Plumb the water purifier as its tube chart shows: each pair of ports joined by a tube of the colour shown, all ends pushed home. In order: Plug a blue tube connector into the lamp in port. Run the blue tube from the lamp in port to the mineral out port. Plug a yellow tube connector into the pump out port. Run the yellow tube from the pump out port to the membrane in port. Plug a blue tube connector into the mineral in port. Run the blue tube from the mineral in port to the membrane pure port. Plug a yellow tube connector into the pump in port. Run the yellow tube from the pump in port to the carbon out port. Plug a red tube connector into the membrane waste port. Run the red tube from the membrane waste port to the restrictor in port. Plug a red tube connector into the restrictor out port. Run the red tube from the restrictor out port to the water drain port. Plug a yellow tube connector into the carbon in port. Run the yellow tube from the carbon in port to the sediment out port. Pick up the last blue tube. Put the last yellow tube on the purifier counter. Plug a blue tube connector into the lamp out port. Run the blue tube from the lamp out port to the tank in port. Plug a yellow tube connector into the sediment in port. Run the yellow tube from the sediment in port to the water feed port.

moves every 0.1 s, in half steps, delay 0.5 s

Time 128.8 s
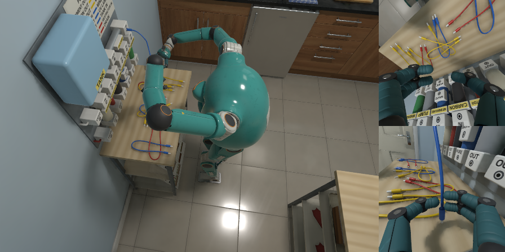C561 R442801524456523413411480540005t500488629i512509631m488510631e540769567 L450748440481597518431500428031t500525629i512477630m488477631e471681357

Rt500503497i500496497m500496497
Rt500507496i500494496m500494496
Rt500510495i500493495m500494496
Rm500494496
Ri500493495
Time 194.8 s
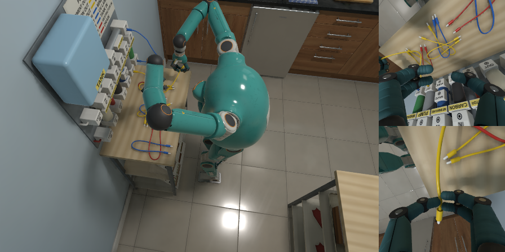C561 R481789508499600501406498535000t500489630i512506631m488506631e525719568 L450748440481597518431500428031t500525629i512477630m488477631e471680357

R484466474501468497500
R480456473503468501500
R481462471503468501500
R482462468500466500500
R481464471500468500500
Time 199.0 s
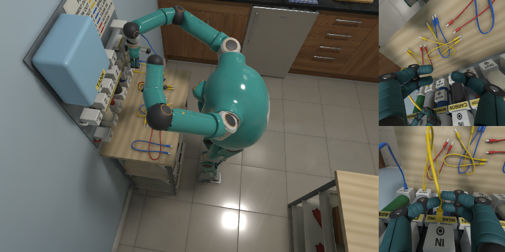C561 R425747480491599506496506400000t500489630i512506631m488506631e481708529 L450748440481597518431500428031t500525629i512477630m488477631e471680357

R492498501
R493498498501498497500
R491498499
R491498499
R492500501
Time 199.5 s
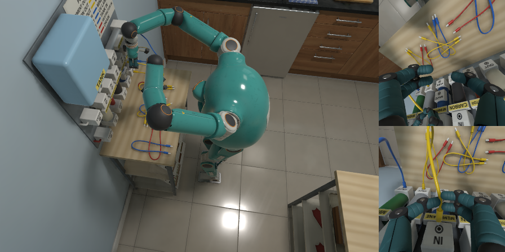C561 R423747480492600506498506400000t500489630i512506631m488506631e480708527 L450748440481597518431500428031t500525629i512477630m488477631e471680357

R492500501
R492500501
R492500501
hold
hold
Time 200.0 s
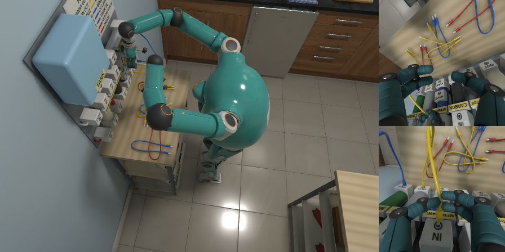C561 R421747480493600506499506400000t500489630i512506631m488506631e479708525 L450748440481597518431500428031t500525629i512477630m488477631e471680357

hold
R496500501
R492498503
R492498501
R490498501
R491500503
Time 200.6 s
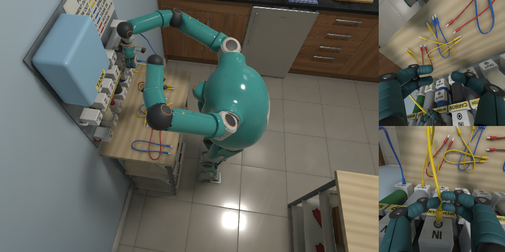C561 R420747480493600506499506400000t500489630i512506631m488506631e478708524 L450748440481597518431500428031t500525629i512477630m488477631e471680357

R492500503
R491498503
R491498503
R491500503
R491500503
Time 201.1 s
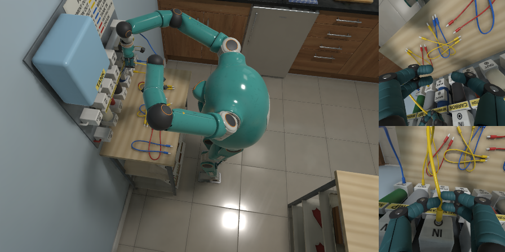C561 R418746480493600506499506400000t500489630i512506631m488506631e478708523 L450748440481597518431500428031t500525629i512477630m488477631e471680357

R488500502
R488498502
hold
R491500503
R491502503
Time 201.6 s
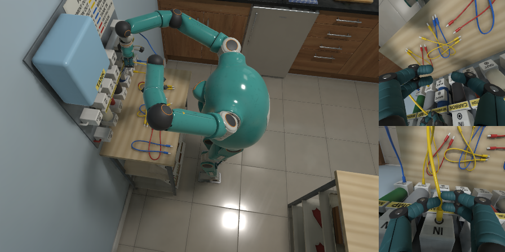C561 R418746481493600506499506400000t500489630i512506631m488506631e477708522 L450748440481597518431500428031t500525629i512477630m488477631e471681357

R488500502
hold
hold
R489502504
R487502505
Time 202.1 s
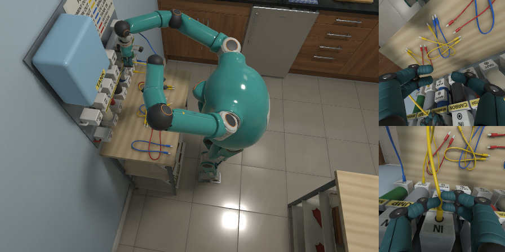C561 R417746481493600506499506400000t500489630i512506631m488506631e477708521 L450748440481597518431500428031t500525629i512477630m488477631e471681357

hold
R486502503
hold
R485500505
hold
hold
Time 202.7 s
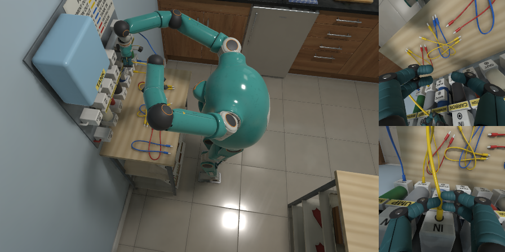C561 R416746481493600506499506400000t500490630i512506631m488506631e477708521 L450748440481597518431500428031t500525629i512477630m488477631e471680357

hold
R487502505
R494502502
R503502501
R507502502
R508500499
R510500499500500500500
R508500499
hold
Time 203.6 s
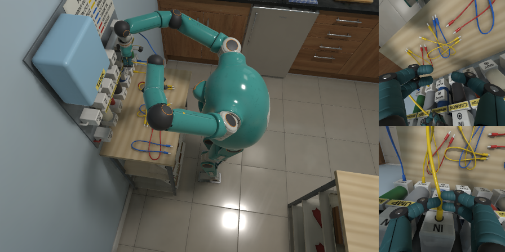C561 R417746481493600506499506400000t500490630i512506631m488507631e477708522 L450748440481597518431500428031t500525629i512477630m488477631e471681357

hold
hold
R504500499
hold
hold
R502500499
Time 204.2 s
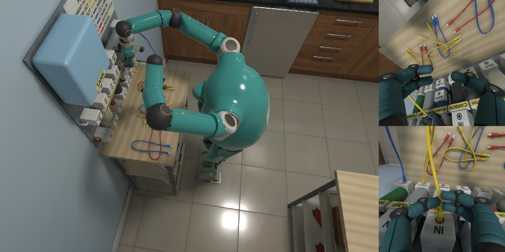C561 R418746481492600506499506400000t500490630i512506631m488507631e478708523 L449748440481597518431500428031t500525629i512477630m488477631e471680357

hold
hold
hold
L498500484500504500500
R504500501t500505497i500496497m500496497 L496500463500508500500
Rt500497499i500505499m500505499 L491500444497512499500
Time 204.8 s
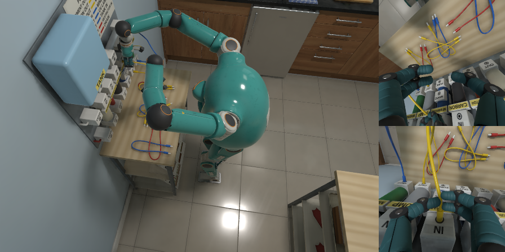C561 R418746481493600506499506400000t500490630i512506631m488507631e478708523 L450748440481597518431500428031t500525629i512477630m488477631e471680357

R506496498t500489500i500513499m500513499 L487500428497514499500
R506484498499498498500t500488501i500515500m500514499 L486500418497516499500
R508470497499494498500t500490501i500512500e507478495 L483498410497518499500
R514468493499486498500t500496500i500506500e512468498 L483500409497520499500
R523474488501480497500t500500499i500501500m500501500 L483502409497520499500
R535486473501474496500t500501499e511474500 L483500409497520499500
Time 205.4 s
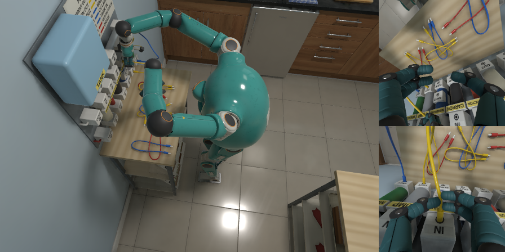C561 R418746481493600506499506400003t500488630i512508631m488509631e478708523 L448748431483597518426499433031t500525629i512477630m488477631e473684345

R545500461501470496500 L481500409497520499500
R546504456501468496500 L481500409497520499500e538522452
R542504456500466494500 L481500409496518499500
R538506457500466494500 L481498409496518499500
R533512461500468494500 L483502410497520497500
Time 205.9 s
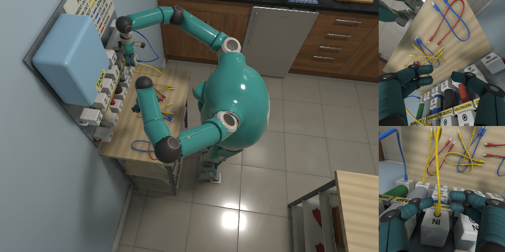C561 R422739478494600505511506401026t500478630i512521630m488521630e480702522 L443748406487597519415499448031t500525629i512477630m488477631e482693325

R529506462499468496500t500501500i500499500 L483500410497520499500
R526508465499468498500 L483500410496520499500
R526510465499466498500e494500489 L483500410496520499500
R524512466499466498500 L484500412497518499500
R522514467499468498500 L487502420497516499500
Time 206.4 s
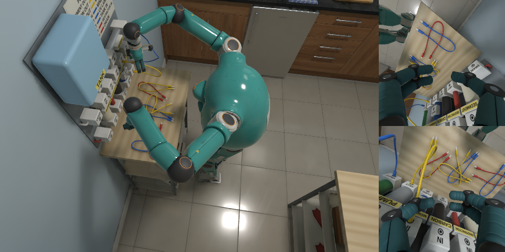C561 R434741466497600504541505409025t500478629i512520631m488520630e480701520 L438748381492598519407499464031t500525629i512477630m488477631e492699313

R520514467499468498500 L487498434498514501500
R520516467499468498500 L492500452498510501500e508498497
R520518467499466498500 L494500470498508501500
R520518467499466498500m500499500 L497500486
R520522467499468498500
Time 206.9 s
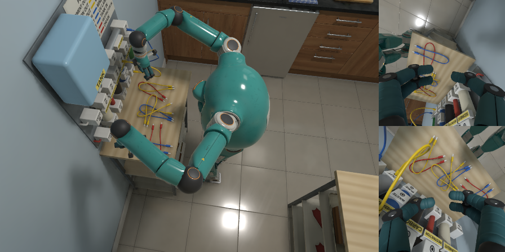C561 R441743456498600503568504427024t500479629i512520630m488520630e478702517 L433749356497598518402500482031t500525629i512477630m488477631e498704307

R518518466499468498500
R518520466499466498500 L500498500
R517522469497466499500
R517524469497468499500e491510482
R516524467499468498500
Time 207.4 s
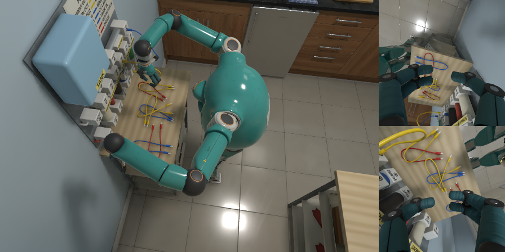C561 R446748447498600502588502452024t500479629i512520630m488520630e475705513 L431749347498598518401500489031t500525629i512477630m488477631e500704307

R516524467499468498500
R514524467499468498500
R513526466500466500500
R513528466498466501500
R513528466498468501500
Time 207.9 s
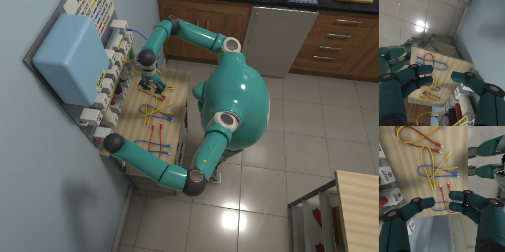C561 R451754438499600501598501482023t500479629i512520630m488519630e472709507 L431749347498598517401500489031t500525629i512477630m488477631e499704307

R513530464500468500500t500502499i500498499m500498499
R515532463500468500500t500499500i500500501m500500501
R513534464498466501500t500502500i500498500m500499500
R510534462498466501500t500499500i500501500m500501500e496516472
R512538462498468501500t500502499i500498499m500498499
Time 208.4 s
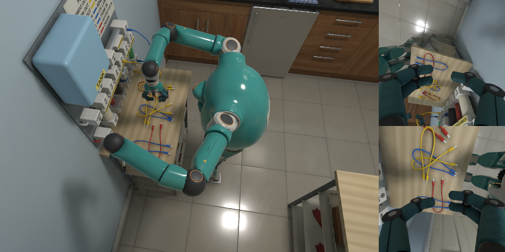C561 R455761429500600500599500513023t500479629i512520630m488519630e470714500 L431748347498598517401499489031t500525629i512477630m488477631e500704307

R511538460499468503500t500501500i500499500m500499500
R511542460499468503500
R510542462498468501500t500499501m500501501
R509544465498466501500t500500501m500500501
R507548466501466502500
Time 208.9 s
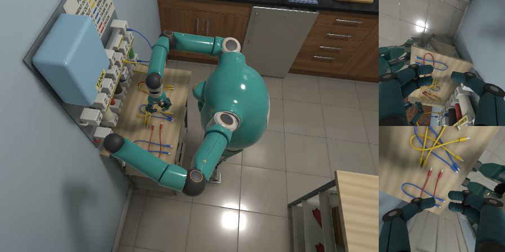C561 R458771418500600500590500544022t500480629i512519630m488519630e468719491 L431749347498598517401500489031t500525629i512477630m488477631e500704307

R507548466499468503500t500501500m500499500
R510550467498468501500
R506552470498468501500
R506552470496466501500
R505556473497466503500t500502499i500498499m500498499e505526479
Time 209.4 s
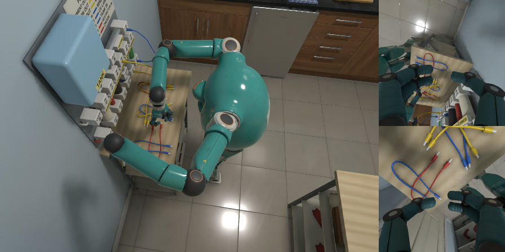C561 R460783408499600499571502570020t500481630i512518631m488518631e468727482 L431748347498598517401499489031t500525629i512477630m488477631e500704307

R506558475497468503500t500500499i500499500m500499500
R503554478496472501500t500502499i500498499m500498499
R502548482496476501500t500503499i500497499m500497499
R500536489498484501500t500505498m500496498
R502524493498490501500t500500501i500500501m500500501
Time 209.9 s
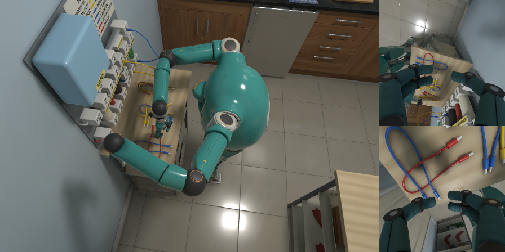C561 R462797399499600497546504589019t500481630i512518631m488518631e469735474 L431748347498598517401499489031t500525629i512477630m488477631e500704307

R501512496498494501500
Rt500497502m500502501
hold
hold
R498502501
